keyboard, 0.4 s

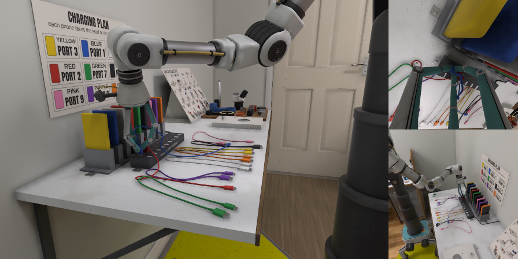R -163 231 701, -2 96 29, 27 -27 93, 0, tips 0 -10 197, 3 4 200, -3 3 199. Base. Camera 286, 0 25 97, 100 2 0

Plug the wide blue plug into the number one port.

> d1 f4 s1 z72
